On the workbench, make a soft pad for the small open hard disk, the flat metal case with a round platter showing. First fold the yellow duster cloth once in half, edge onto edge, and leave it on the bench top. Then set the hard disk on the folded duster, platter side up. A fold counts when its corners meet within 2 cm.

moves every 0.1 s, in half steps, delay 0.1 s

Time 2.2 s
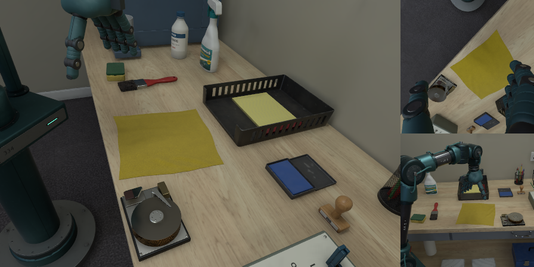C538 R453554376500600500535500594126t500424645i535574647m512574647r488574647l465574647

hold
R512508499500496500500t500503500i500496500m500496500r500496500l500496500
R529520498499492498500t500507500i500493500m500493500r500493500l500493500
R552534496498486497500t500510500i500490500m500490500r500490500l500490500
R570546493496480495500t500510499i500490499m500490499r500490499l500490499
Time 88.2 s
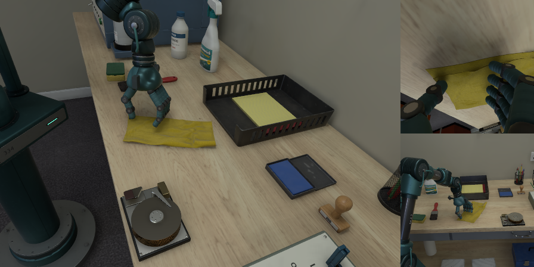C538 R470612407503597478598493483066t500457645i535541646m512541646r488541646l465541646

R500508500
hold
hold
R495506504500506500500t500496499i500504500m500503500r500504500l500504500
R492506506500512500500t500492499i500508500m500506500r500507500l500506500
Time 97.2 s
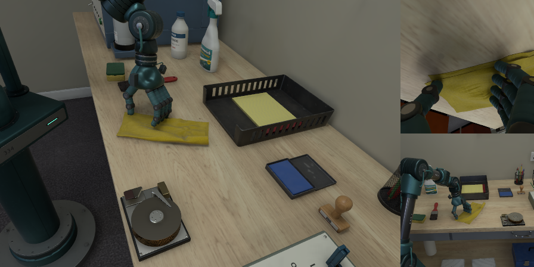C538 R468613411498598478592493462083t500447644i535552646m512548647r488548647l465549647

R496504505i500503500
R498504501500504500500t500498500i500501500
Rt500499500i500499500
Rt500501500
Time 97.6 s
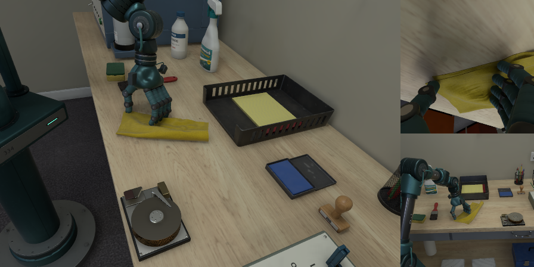C538 R467613412497598478591493458087t500444644i535554646m512549647r488548647l465549647

Rt500505501m500499500r500499500l500499500
Rt500510501i500497501m500498500r500498500l500498500
R501502502498502501500t500516500i500494501m500495500r500495500l500495500
R504502502498506501500t500524499i500490501m500492500r500492500l500492500
R506504501500508500500t500525498i500488501m500491500r500491500l500491500
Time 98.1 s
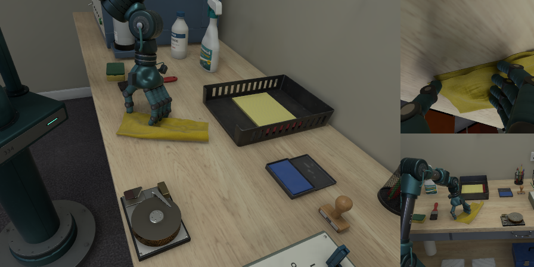C538 R468613413497597478590493457075t500452644i535553646m512546647r488545647l465546647

R506504501500510500500m500492500r500493500l500492500
Rt500514497i500485499m500490499r500490499l500490499
R501504502500504503500t500507498i500485499m500491499r500491499l500491499
Rt500502500m500492500r500492500l500492500
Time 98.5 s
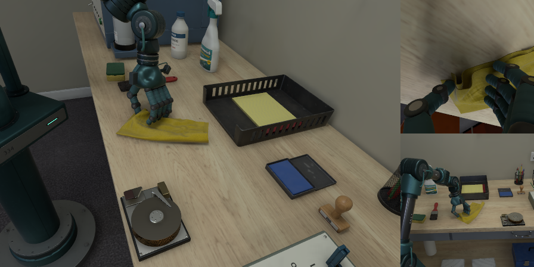C538 R469613413497597478588492453044t500473643i535544646m512535646r488535646l465535646

Rt500499501i500490500m500494500r500495500l500495500
R497504500t500498501r500496500
Rt500498501i500492501l500498500
Rt500498501
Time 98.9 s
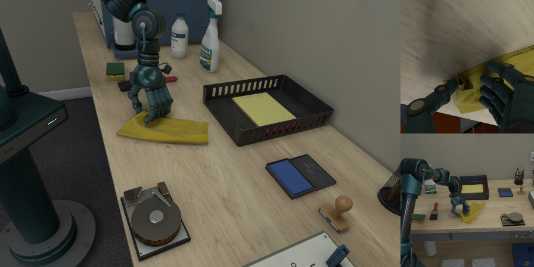C538 R469612413496598478587492452037t500473643i535538646m512528646r488528646l465529646

Rt500498501
Rt500498501i500494500
R497506500500500503500t500493501i500499500m500505501r500506501l500505501
R497506500500502503500t500485501i500506500m500514501r500514501l500514501
R496506501t500480500i500510500m500519500r500519500l500519500
Rt500483500i500511501m500515500r500515500
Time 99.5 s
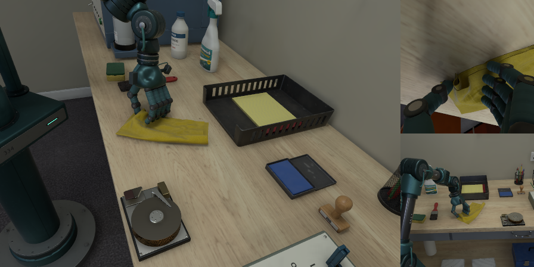C538 R469613413496598478587492451059t500462645i535540646m512539647r488539647l465539647

Rt500486500i500511501
Rt500489500i500509501m500504500
R498504501t500491499i500508500
Ri500506500
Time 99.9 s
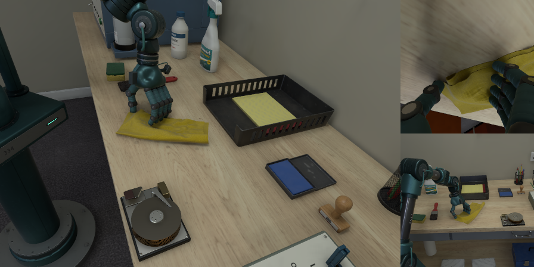C538 R468613413496598478587493451080t500449645i535548647m512547647r488547647l465547646

Ri500505500
R500504500t500499500i500503500
Rt500503500
Ri500502500
Rt500504501i500501501
Rt500504501i500500501
hold
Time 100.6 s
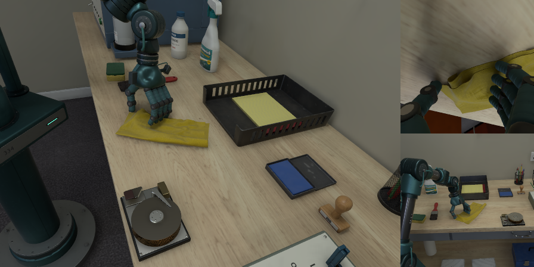C538 R468613413496598478587493451080t500449644i535551647m512548647r488547647l465547646

Rt500503500i500499500
Rt500503500i500498500
R506504498
R514504495t500503500i500497500
R520504493
R521504492
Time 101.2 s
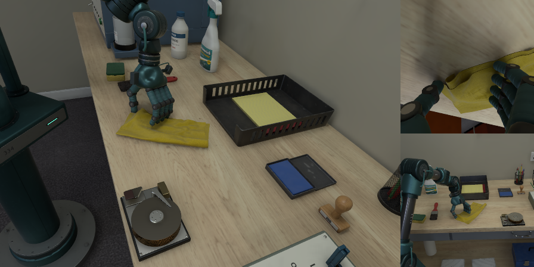C538 R470613413496598478587493451078t500451644i535547646m512548647r488547647l465547646

R524504492
R524504492
R518504494t500500501i500502501
Ri500503501
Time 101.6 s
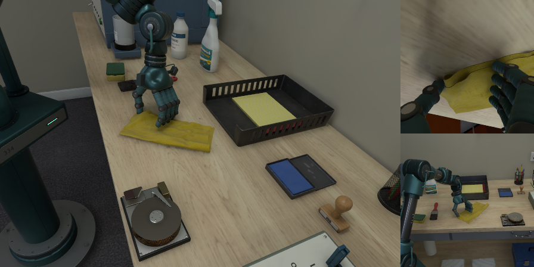C538 R475613411496598478587493451078t500452644i535546646m512548647r488547647l465547646

Rt500499500
Ri500504501
Ri500504501
R498504501t500498500i500506501m500502500r500502500l500502501
R492502503t500496500i500509500m500503500r500504500l500504500
R488498507i500509500m500503500
R489486508
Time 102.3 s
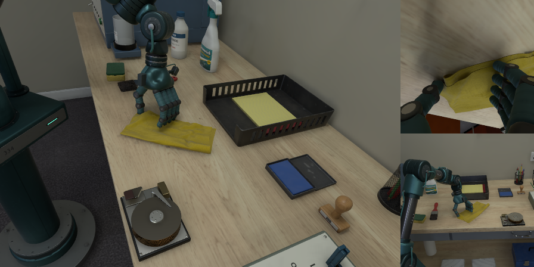C538 R474612412496598478587493451082t500449645i535551647m512549647r488550647l465550647

R494474509i500502500
R500468513i500497500
R502468519
R501470522
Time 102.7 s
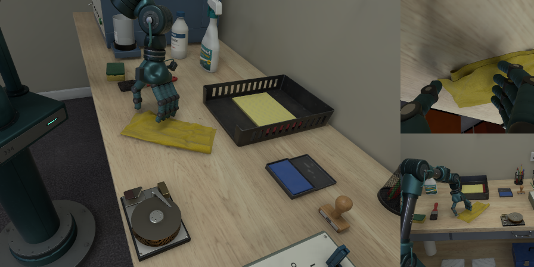C538 R473608414495597478587493451085t500448645i535553647m512551647r488551647l465551646

R501472522
hold
R501494504
hold
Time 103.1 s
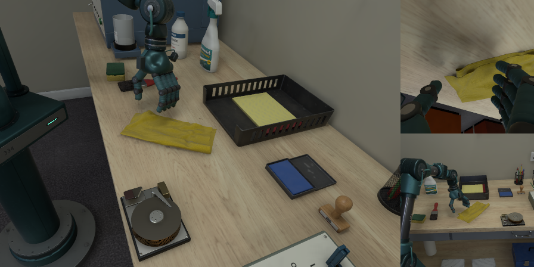C538 R473603417495597478587493451085t500447645i535552647m512551647r488551647l465551646

hold
R500500497
R510504483506494498500
R519508466512488499500
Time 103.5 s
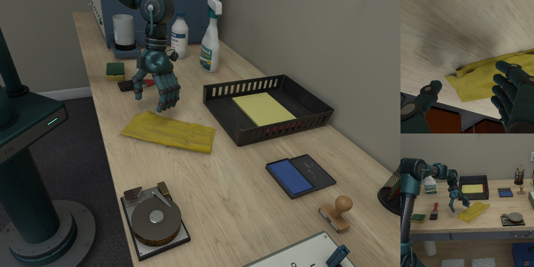C538 R474603416496598479588494452085t500447645i535552647m512551647r488551647l465551646

R525510451519482498500
R529512443520480497500
R531512439522480496500
R531514442520480497500
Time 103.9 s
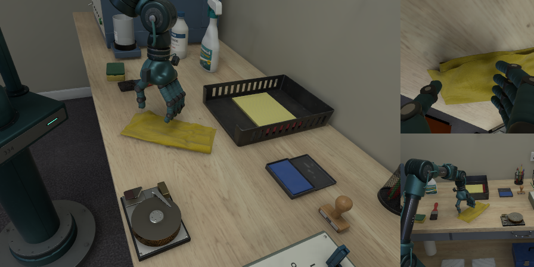C538 R480606406499600492593498464085t500447645i535552647m512551647r488551647l465551646

R525516451516484498500
R518520464510490500500
R512524473
R508526481
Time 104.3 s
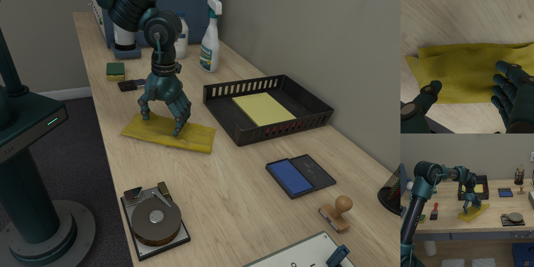C538 R484609398499600500596500471085t500447645i535552647m512551647r488551647l465551646

R504524492502500499500
R500520497
hold
R500506500
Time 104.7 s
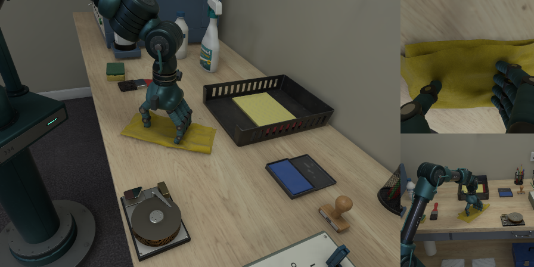C538 R484613397500600500596500471085t500447645i535552647m512551647r488551647l465551646

hold
Ri500499499
hold
R497502500500496500500r500500499
R494502499500488500500
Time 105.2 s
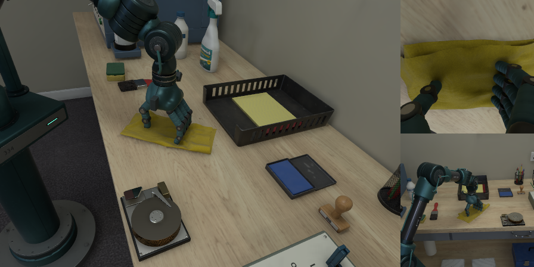C538 R484613397501600500596499472086t500447645i535551646m512551647r488551647l465551646

R489502498500476503500
R483502498500468503500
R480502497500462500500
R480502497500460500500r500500501
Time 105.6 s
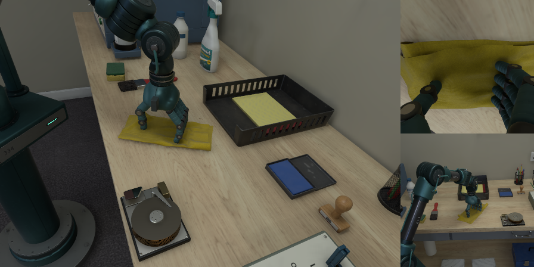C538 R481613396500600500600500491086t500447645i535551646m512552647r488551646l465551646

R483502498500462500500m500499500
R486502498500470500500
R486502498500474500500
R484502499500472503500
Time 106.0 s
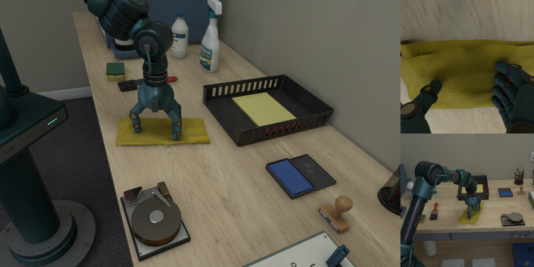C538 R478613396501600500599499514086t500447645i535551646m512551647r488552647l465551646

R480502497500466503500t500499500r500499500
R478502497500462500500t500499499
R475502496500458500500m500499500
R473502498500458500500
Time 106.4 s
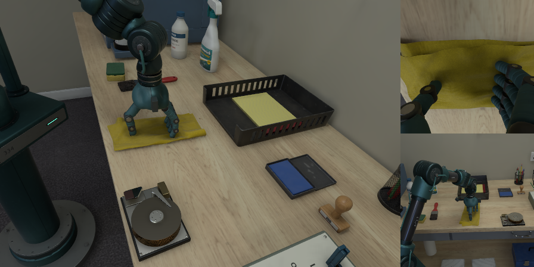C538 R474613395501600500592499538087t500447644i535551646m512552647r488551647l465551646

R473502498498458501500
R472502496498458501500m500499500
R469502496500458503500t500500501
R469502496501460502500i500500501
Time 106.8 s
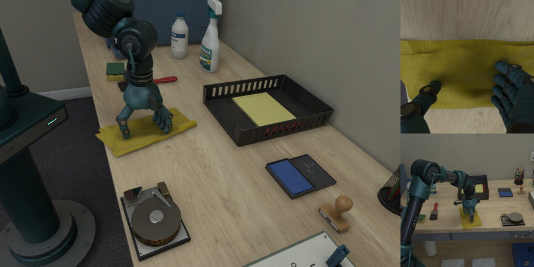C538 R469613394501600500577500564087t500447644i535551646m512551646r488551647l465551646

R469502496501464502500
R469502496498470501500m500498500r500498500
R470502497498476501500
R473502498498480501500i500499500
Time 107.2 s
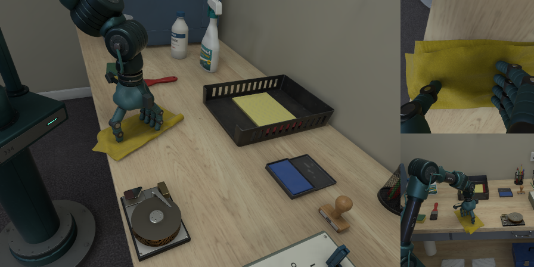C538 R463613394500600500562500579086t500447645i535552647m512551646r488551647l465551646

R480502497500486500500m500499500
Rt500500499m500500501
R496502498m500501500
R499502498498500501500i500499500r500500499
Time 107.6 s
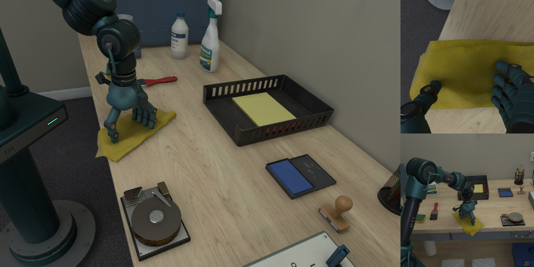C538 R460613393501600500556499583085t500447644i535552647m512551647r488550647l465551646

Rr500500499
Ri500498500r500501500
hold
hold
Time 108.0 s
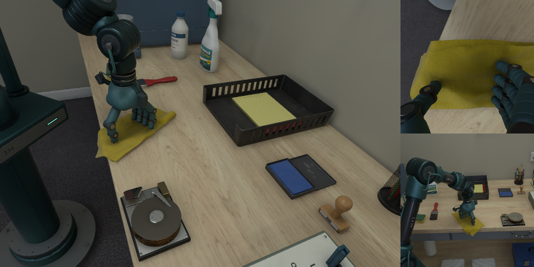C538 R460613393500600500556500583086t500447644i535552646m512551646r488551646l465551646

Ri500498500
R504502502
R513502508
R524502512
R528502514t500500501m500500501l500500501
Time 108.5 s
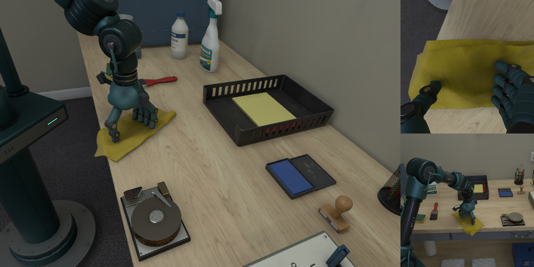C538 R462613394500600500556500583086t500447644i535550646m512551646r488551646l465551646

R529502516
R529502516r500500501
R529502516
R529502516i500501500
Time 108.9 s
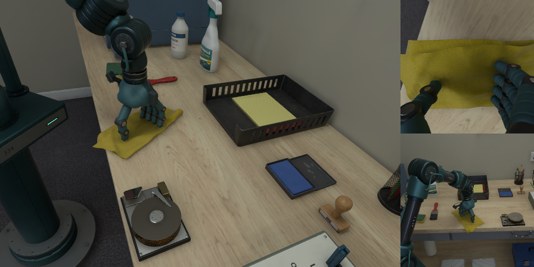C538 R468613397500600500556500583086t500447645i535550646m512551647r488551647l465551647

R529504516
R529504516r500500499
R529504516l500500499
R529504516m500501499
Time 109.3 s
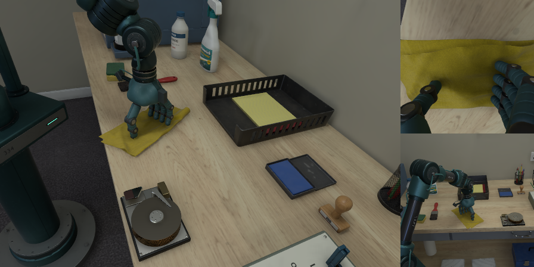C538 R473613400500600500556500583086t500447645i535550646m512550647r488550646l465551647

R529502516
R529502516
R524502515i500501500l500501500
R514502509t500500499m500501500
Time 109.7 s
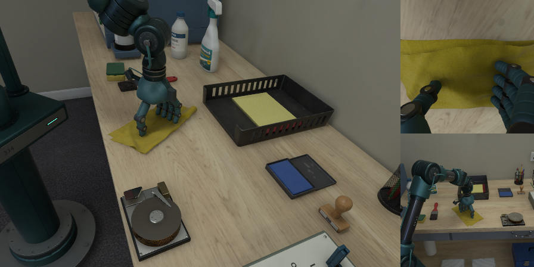C538 R478613403500600500556500583086t500447645i535550646m512551646r488551646l465550646

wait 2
R503502500i500502501r500501501
hold
R503494500t500498501i500503501m500503501r500502501l500503501
R500484500i500503500m500502500r500502500
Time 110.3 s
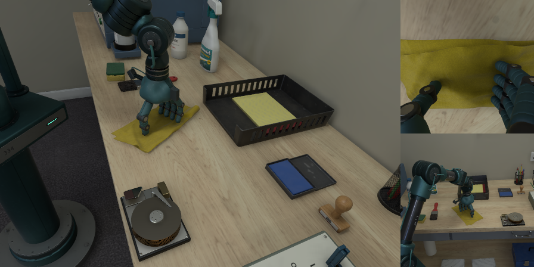C538 R479613404500600500556500583087t500446644i535552647m512552646r488552647l465552647

R491470502t500499500l500501500
R481462504500502500500i500500499m500499500
R472456506500504500500
R465454506500506500500i500499500r500499500
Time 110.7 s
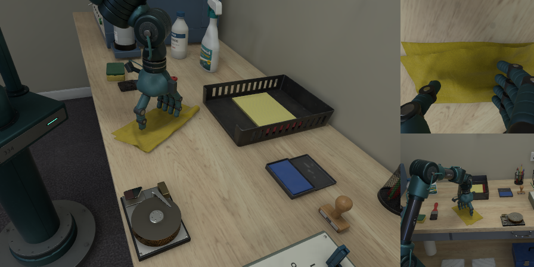C538 R476606404500600500557500582089t500446644i535553647m512553647r488553647l465553647

R462456506
R466462505501504502500
R478474504
hold
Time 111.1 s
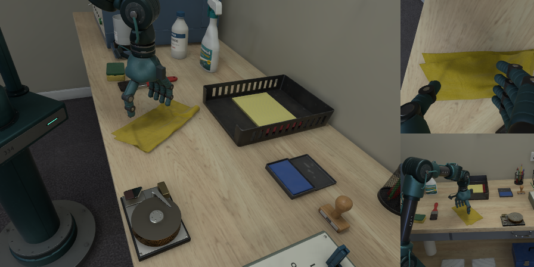C538 R469599405500600500559500580089t500446644i535553647m512552647r488552647l465553647

hold
R500500500
hold
R500502500499502498500t500497500i500502500m500503500r500503500l500503500
R500506503498508497500t500496500i500504500m500504500r500504500l500504500
R499512506495514494500
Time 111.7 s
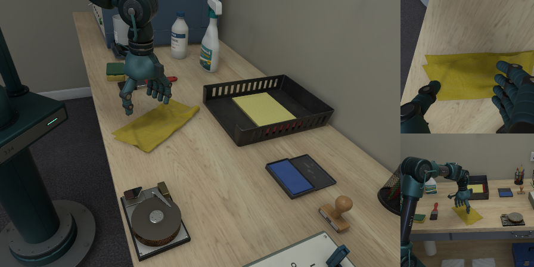C538 R469599405501600500560500580091t500445644i535554647m512554647r488554647l465554647

R500518510494520489500
R501522512492524486500
R501522512492528483500
R500524513492528483500
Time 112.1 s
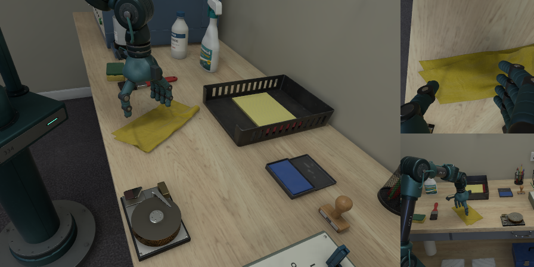C538 R469602407508600495571498570096t500442644i535556647m512556647r488556647l465556647

R498524511494528485500
R500522510493524488500
R502516509494518489500
R499512506497512492500
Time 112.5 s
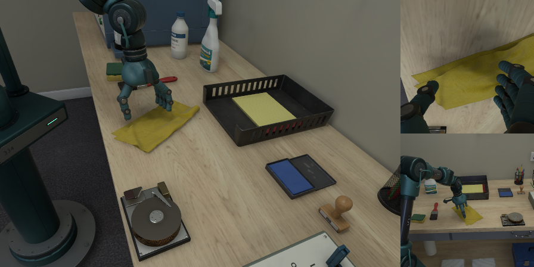C538 R470607409516598488582493556096t500442644i535556647m512556647r488556647l465556647

R501506504498506497500
hold
R500500500
hold
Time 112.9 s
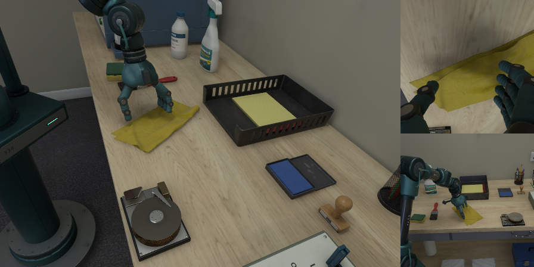C538 R470608410518597486584492553096t500442644i535556647m512556647r488556647l465556647

hold
R496504495500502500500
R489508488
R484510482
R484510482
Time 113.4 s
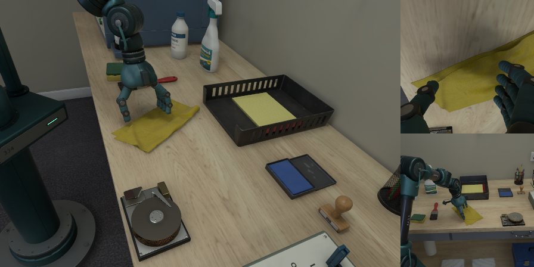C538 R468609408518597486585492552096t500442644i535556647m512556647r488556647l465556647

R489512488
R494514492500502500500
R499514496
R499514498
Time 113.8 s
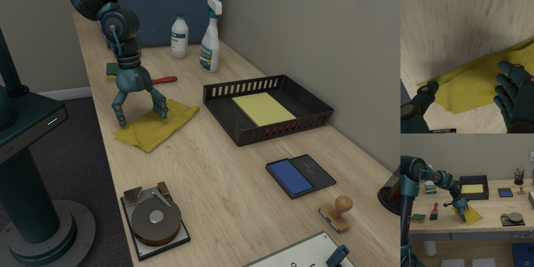C538 R466612406518597486585492552096t500442644i535556647m512556647r488556647l465556647

R500510500
hold
hold
R501504504502494499500i500499500m500499500r500499500l500499500
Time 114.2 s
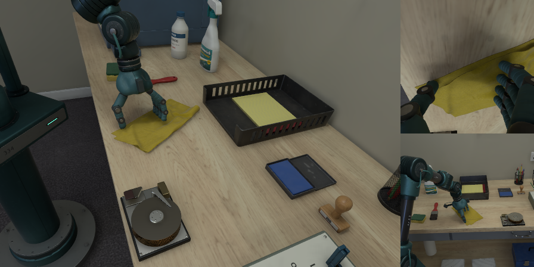C538 R466613406517598486585493552096t500442644i535556647m512556647r488556647l465556647

R500504507502488499500t500496501i500503500m500503500r500503500l500503500
R500504510499484498500t500492501i500507500m500507500r500507500l500506500
R500504510499484498500t500489500i500510500m500509500r500509500l500509500
R500504510500484500500t500488499m500507500
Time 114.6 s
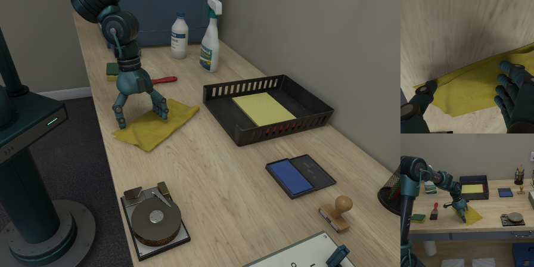C538 R466613407518597486581493558105t500438645i535561647m512560647r488560647l465560647

R500504510502486499500
R499504508502490499500i500503500
R499504506500494500500
R500504503500496500500i500501499
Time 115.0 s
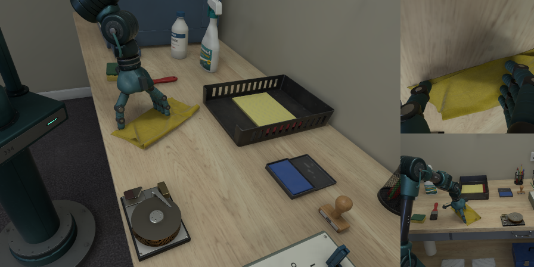C538 R467613409519597488576493564118t500429644i535567647m512566647r488565647l465565647

hold
Rt500499500
Rt500501500i500499500
hold
R498500501498500501500t500502501
R500494503492500506500t500503501
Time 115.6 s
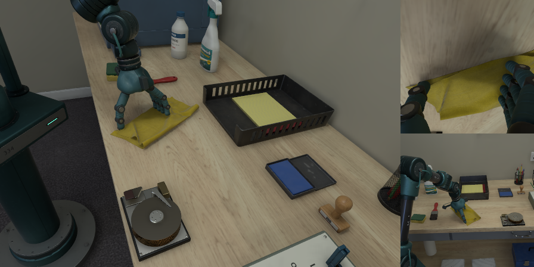C538 R467613409519597488576493565119t500428643i535567646m512566647r488565647l465565647

R502490503487500510500t500503501
R502488503487500510500t500503501
R501484502i500499501
R500482500498500501500t500502500
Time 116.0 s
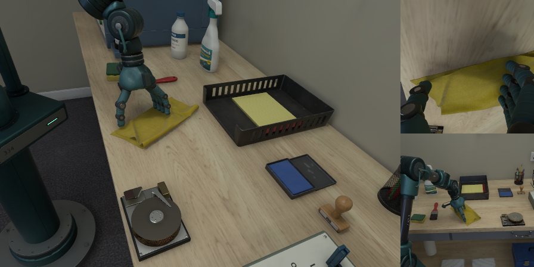C538 R467611410514597481576502565117t500431644i535566646m512566647r488565647l465565647

R502480499503496500500i500499500
R502482496507492502500
R504478492510488507500
R503472488514484512500
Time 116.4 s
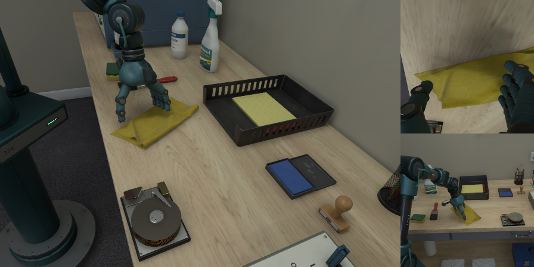C538 R467607409513598484573501568115t500432644i535565647m512566647r488565647l465565647

R506468485516482515500
R506468485518480517500
R506472488514482515500
R503478490511486512500
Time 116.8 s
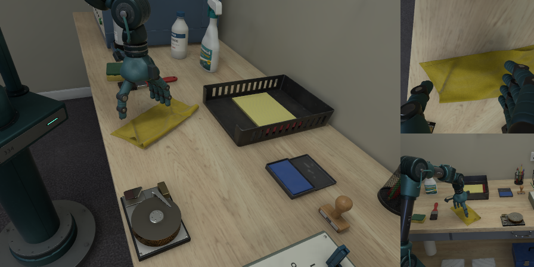C538 R468601407504600496564501577115t500432644i535565646m512566647r488565647l465565647

R501486494508492507500
hold
hold
hold
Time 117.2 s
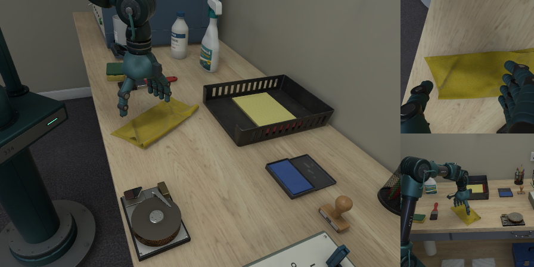C538 R468598406500600500560500580115t500432644i535565646m512566647r488565647l465565647

R504500479500504500500t500496500i500504500m500503500r500504500l500504500
R508498454499508498500t500494500i500506500m500505500r500506500l500506500
R512498426499512498500
R513496410499514496500
